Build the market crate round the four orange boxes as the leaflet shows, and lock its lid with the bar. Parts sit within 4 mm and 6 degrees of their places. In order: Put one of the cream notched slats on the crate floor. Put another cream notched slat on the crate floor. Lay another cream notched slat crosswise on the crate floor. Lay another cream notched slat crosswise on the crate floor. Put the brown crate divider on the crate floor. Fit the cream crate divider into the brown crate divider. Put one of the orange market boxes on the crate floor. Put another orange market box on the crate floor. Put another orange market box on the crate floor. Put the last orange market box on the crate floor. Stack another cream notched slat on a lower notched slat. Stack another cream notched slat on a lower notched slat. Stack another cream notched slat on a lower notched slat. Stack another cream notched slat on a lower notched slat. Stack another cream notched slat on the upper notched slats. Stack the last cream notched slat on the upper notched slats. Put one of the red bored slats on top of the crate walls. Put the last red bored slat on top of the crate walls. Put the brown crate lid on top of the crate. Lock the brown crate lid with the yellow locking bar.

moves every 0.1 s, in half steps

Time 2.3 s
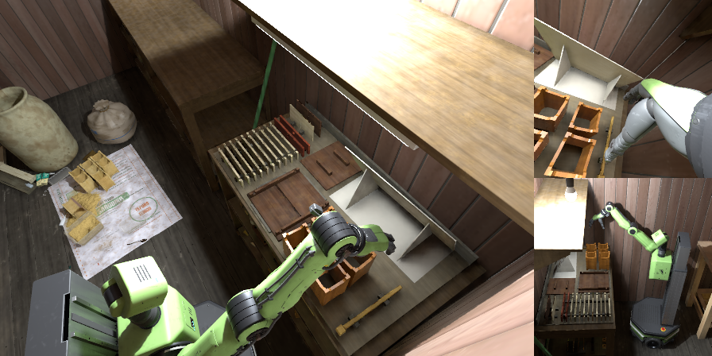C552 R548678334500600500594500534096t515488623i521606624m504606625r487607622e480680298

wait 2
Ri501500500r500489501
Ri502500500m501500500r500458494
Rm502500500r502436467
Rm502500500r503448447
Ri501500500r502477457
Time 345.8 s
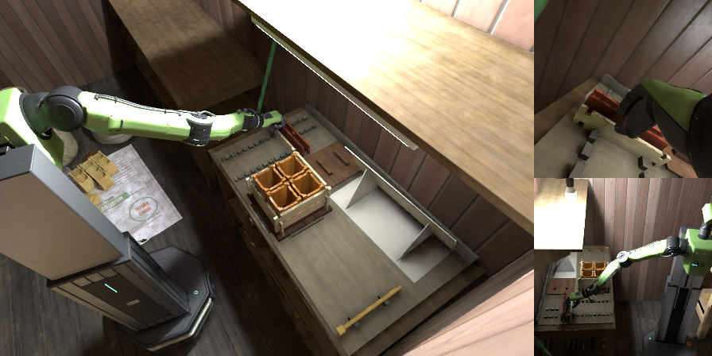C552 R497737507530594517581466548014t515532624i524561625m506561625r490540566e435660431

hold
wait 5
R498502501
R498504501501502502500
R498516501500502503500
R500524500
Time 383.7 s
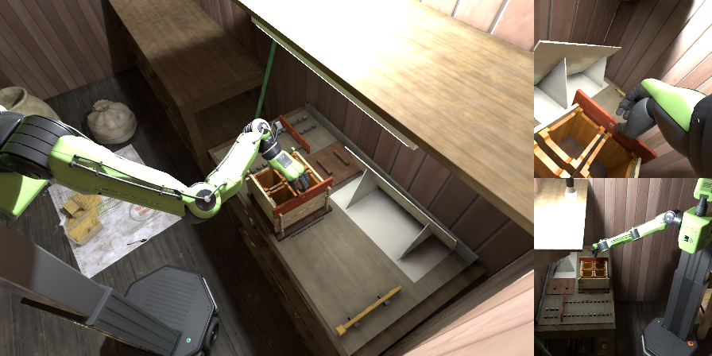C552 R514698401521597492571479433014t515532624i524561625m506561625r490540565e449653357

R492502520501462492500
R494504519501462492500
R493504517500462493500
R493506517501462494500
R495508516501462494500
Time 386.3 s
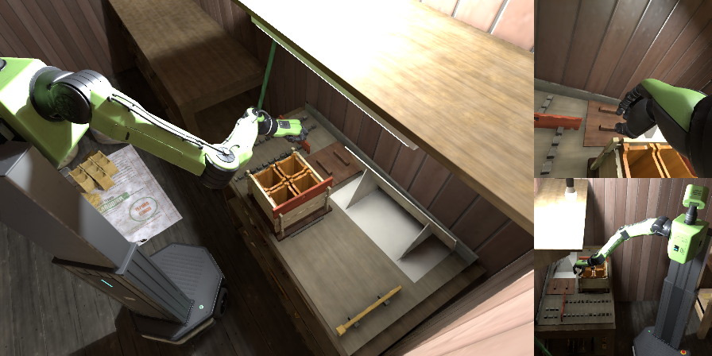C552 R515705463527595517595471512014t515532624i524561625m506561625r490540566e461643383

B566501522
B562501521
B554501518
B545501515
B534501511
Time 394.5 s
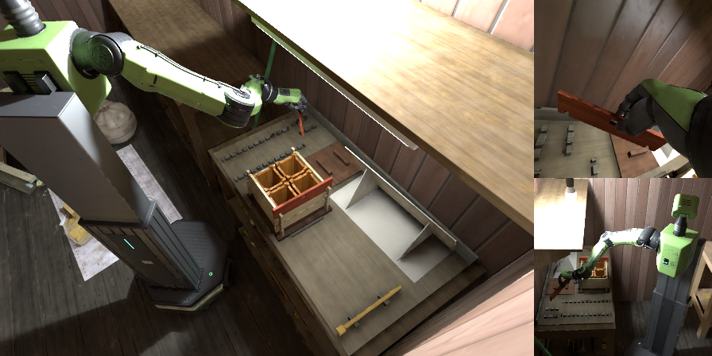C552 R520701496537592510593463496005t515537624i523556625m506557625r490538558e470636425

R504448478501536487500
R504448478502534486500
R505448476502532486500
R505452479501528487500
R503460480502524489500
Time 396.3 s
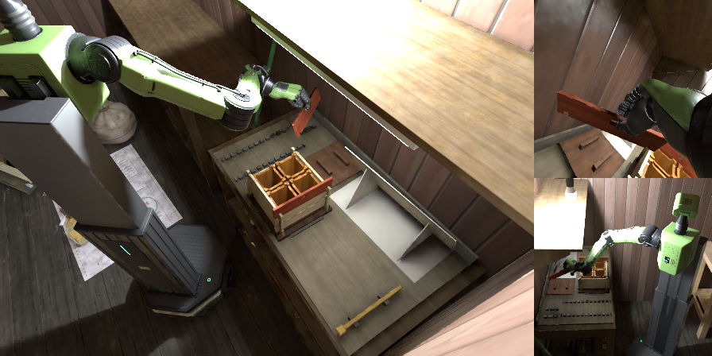C552 R523684473552585492576450459005t515537624i523556625m506557625r490538558e470635415

R498498487 B441502459
R497498492 B436502457
B434503456
B436503455
B440502459
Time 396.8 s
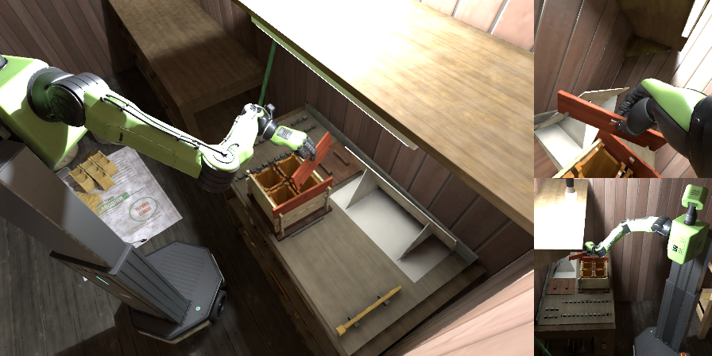C552 R523684412550585485569450447005t515537624i523556625m506557625r490538558e461635365

B448502466
B458501472
B470501480
B484500490
R501500512 B493500501
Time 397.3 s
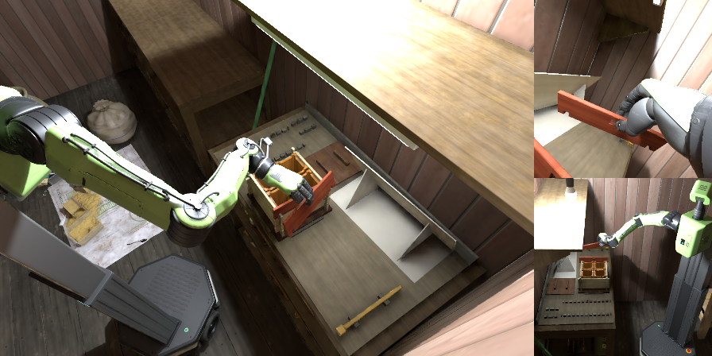C552 R517683377549585481564450441005t515537624i523556625m506557625r490538558e452635336

R503500510 B494500515
B488500529
R497498500 B481500543
B474499555
R495496496500500500500 B470498566
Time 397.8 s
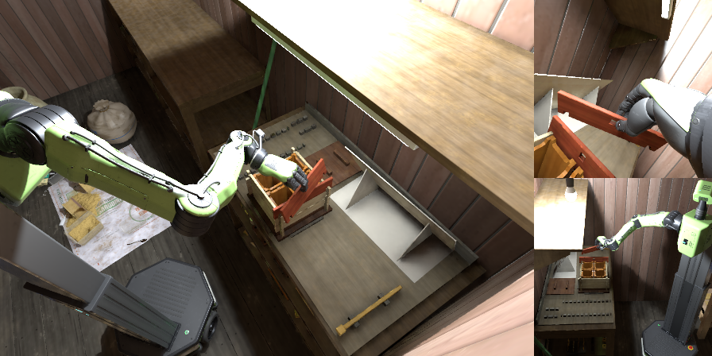C552 R513684392550585486570450449005t515537624i523556625m506557625r490538558e453635342

B467498574
B465498577
B464498578
B464498578
R499498498 B466498573
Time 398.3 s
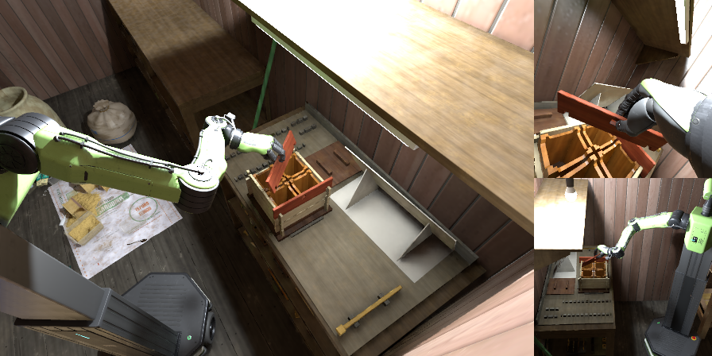C552 R496683421552585500581450470005t515537624i523556625m506557625r490538558e451635357

B470498566
B475499557
R500502503 B480499544
B486499530
R502500499 B493500515
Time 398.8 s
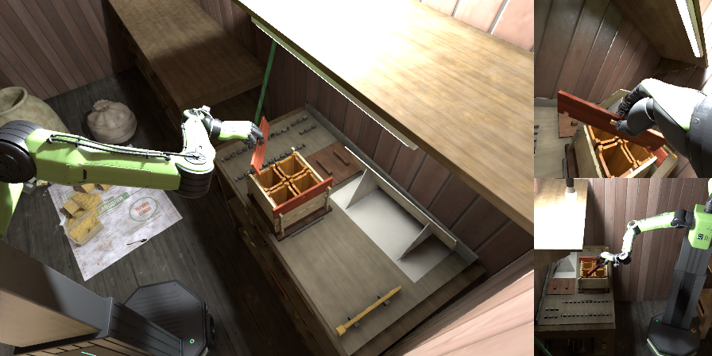C552 R480683438551585509585450485005t515537624i523556625m506557625r490538558e448635367

R502500499
hold
hold
hold
hold
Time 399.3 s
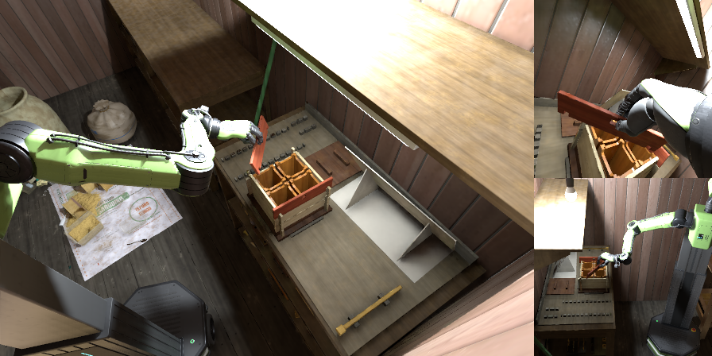C552 R480684438551585510585450486005t515537624i523556625m506557625r490538558e448635367

hold
hold
hold
R500502500
R500512500e500514500
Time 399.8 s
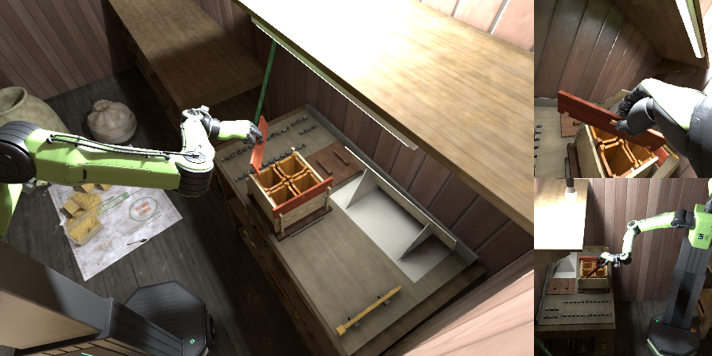C552 R480684438551585510585450486005t515537624i523556625m506557625r490538558e448635367

R499528498e500530500
R497540500e500542500
R498538501e500540500
R500526503e500528500
hold
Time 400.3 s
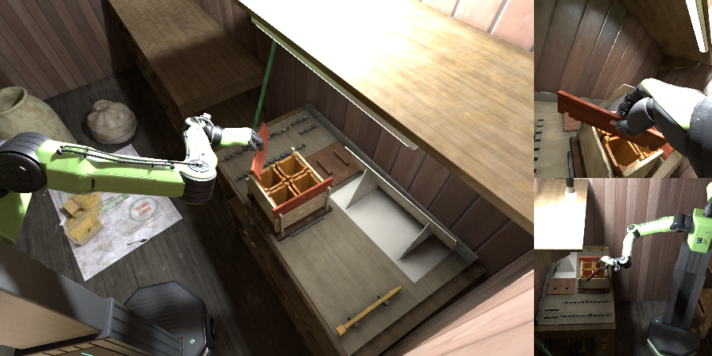C552 R480692438551585510585450486005t515537624i523556625m506557625r490538558e448643367

hold
hold
R499500498
hold
R500502500501504502500
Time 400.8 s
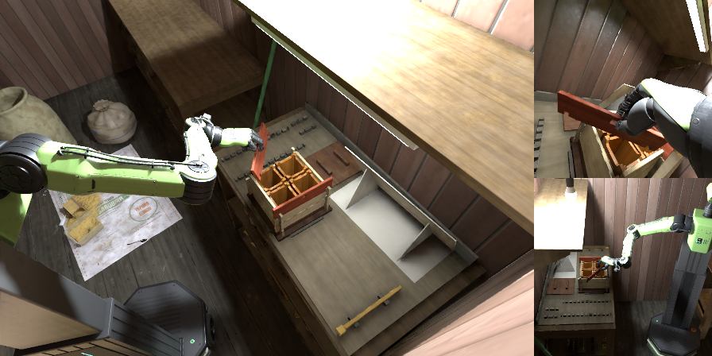C552 R480692438551585510585450486005t515537624i523556625m506557625r490538558e448643367

R504502502502512503500
R508502504506520505500
R511504505507528507500
R514504505509532509500
R515504507510534510500
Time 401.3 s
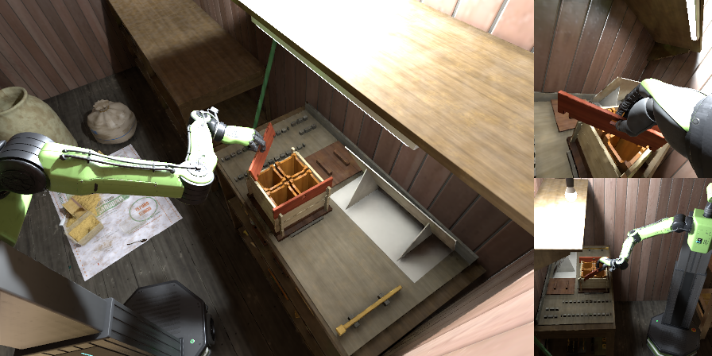C552 R482693439548588505584456467005t515537624i523556625m506557625r490538558e443650372

R514504505510536510500
R514504502507536510500
R514502502507536510500
R514502502507536510500
R516502501509538509500
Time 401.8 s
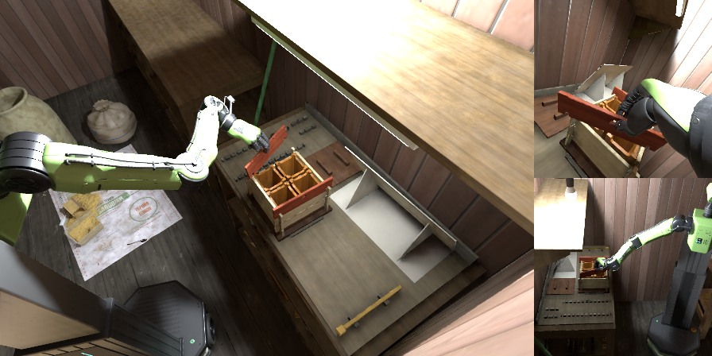C552 R485695440539592497572467439005t515537624i523556625m506557625r490538558e437654383

R514504499507536510500
R514504499507536510500
R513506498507534510500
R512508496509530509500
R509512496507524507500
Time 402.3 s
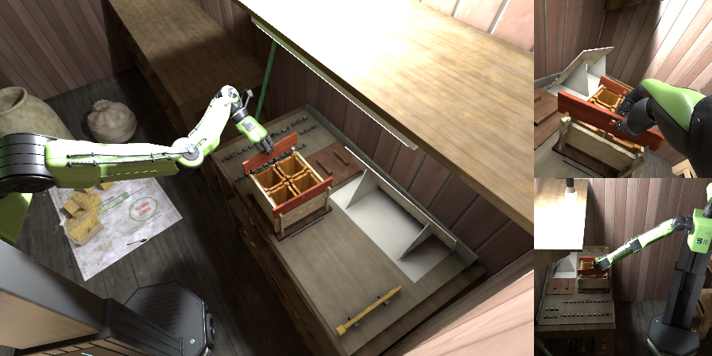C552 R489697439529595493552478417005t515537624i523556625m506557625r490538558e433652396

R506514495505516504500
hold
R500502500500502500500
hold
R498498501500500500500
hold
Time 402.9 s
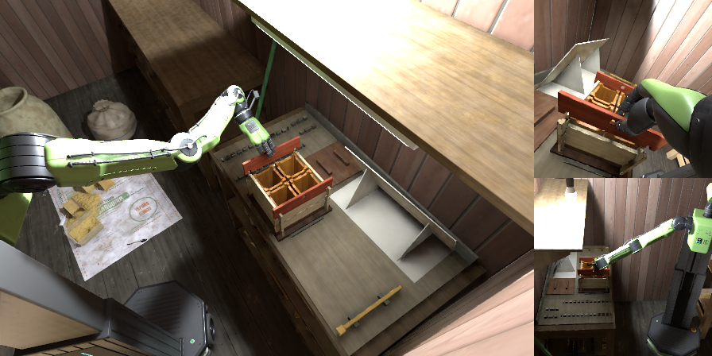C552 R489698439527596493546481413005t515537624i523556625m506557625r490538558e431651399

hold
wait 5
R498504501
R497508500500498500500
R497514500
R498514501
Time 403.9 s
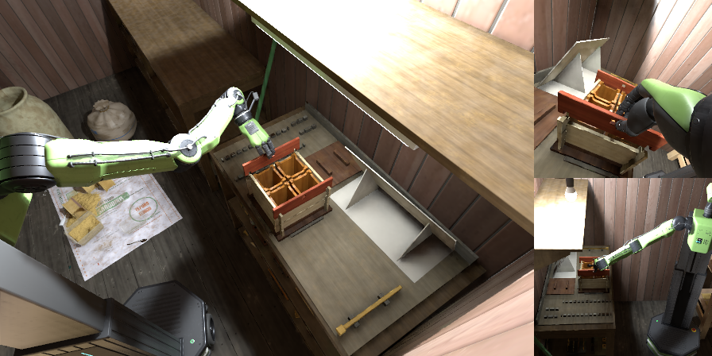C552 R489701439527596493547481414005t515537624i523556625m506557625r490538558e431651398

R500516500503500500500
R500516500
R500516500
R500514500
R499516498501500502500
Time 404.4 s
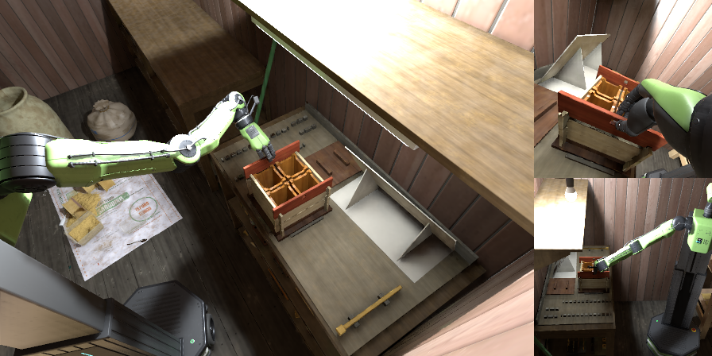C552 R489705439526596495547482413005t515537624i523556625m506557625r490538558e430652399

R499516498
R500510500
R500504500502500499500
hold
hold
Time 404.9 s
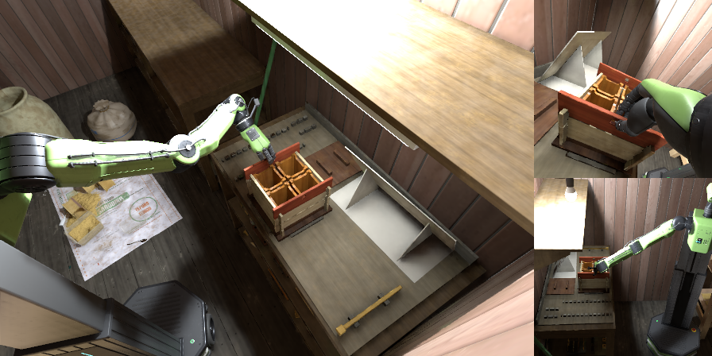C552 R489707439526596495547483413005t515536624i523557625m506557625r490538558e429653399

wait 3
Rt501504498i500498499m500498499
R500498500t499500500i500499500m500499500
Rt500499500i500502500m500502500
R500496500t500498500i500503500m500503500
R498488501t500498500i500503500m500503500
R498478501497502500500
R499472498i500502500m500501500r500501503
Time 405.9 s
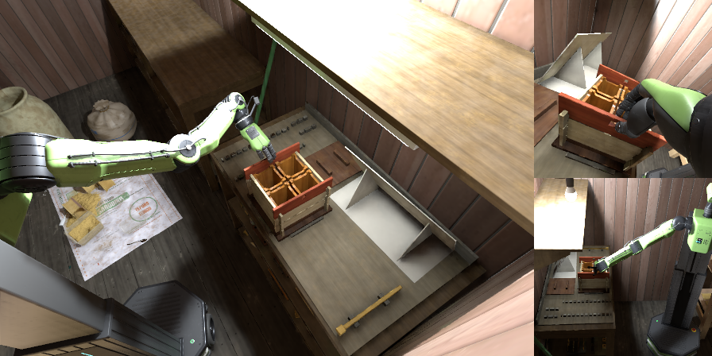C552 R489705439526596495546483413012t514533624i524560625m506560625r490538558e430652399

R500472500497500500500m500501500r500501504
R500482500r500502506
hold
Rt501499500r500501503
hold
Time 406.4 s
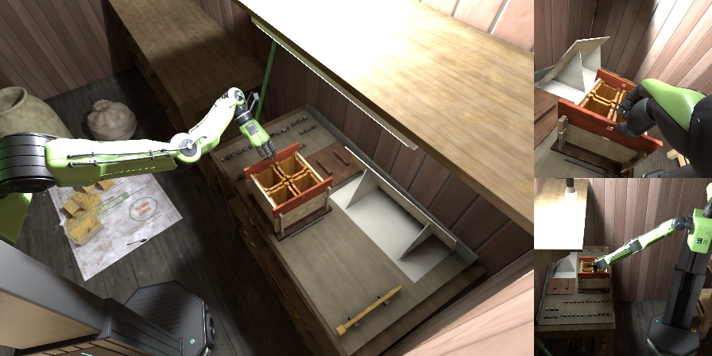C552 R489701439526596493546481413014t515532624i524561625m506561625r490540565e431651399

Ri500501500r500500501
Rt500492502i501511501m500505501r500500502
Rt498470502i501535499m500519502r499500513
Rt498450495i500554490m499548495r497524542
Rt500444483i497554482m498559485r496569545
Rt499460482r498587524
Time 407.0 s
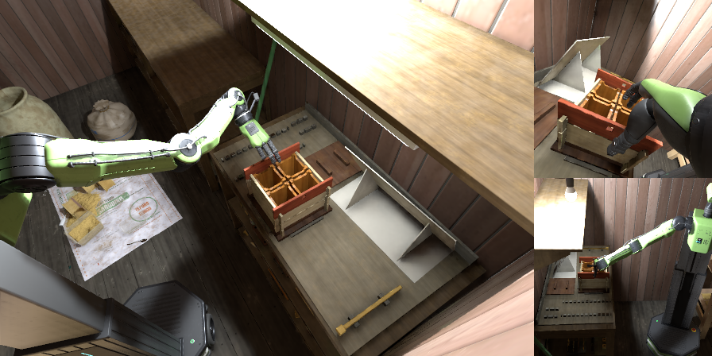C552 R489701439526596493546481413096t514486622i524613618m506605622r488561608e431651399

Rt501478485i497517489r500562501
Rm499510493r502525492
Rr501511493
R497500502t501503503i500495504m500496504r500500502
R485496511498492501500t500512509i500487510m500488509r500491508
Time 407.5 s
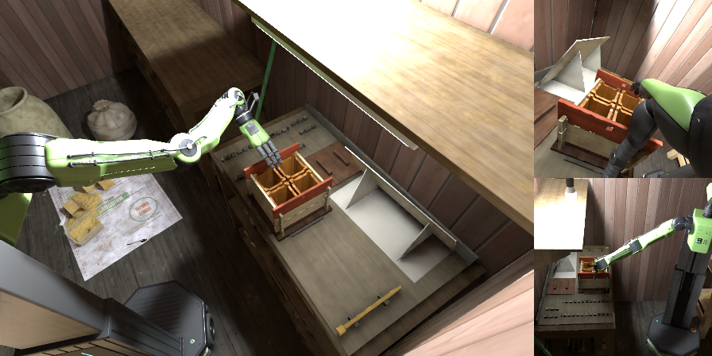C552 R489701439526596493546481413096t515465608i521629608m504629610r488628607e431651399

R470492524498482504500t500512510m500488510r500489509
R457492533497474507500t500510507i500494505m500498501r500496503
R448492538497468507500t500501501i500501499m500501499r500498501
R443494541499466508500t500495496i500497502m500497502r500498502
R442496542499464508500t500498498
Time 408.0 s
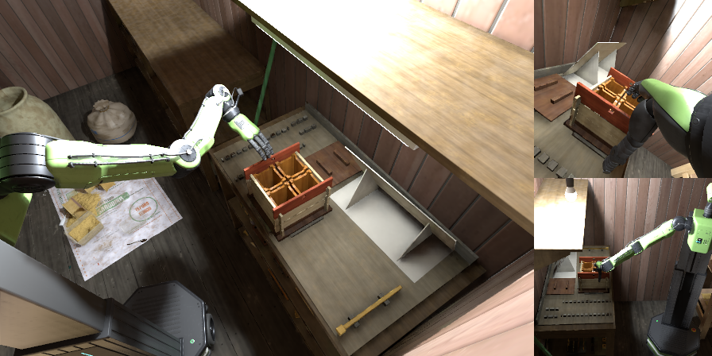C552 R478699447522597497566483427096t515475616i521619616m504620617r488617615e429655396

R441498541500464507500t500501500
R438498540502464506500t500503502
R438498540503464508500t500504502
R439496539505464506500t500503502i500499501m500499501
R438496537505462506500t500505502i500496502m500498501
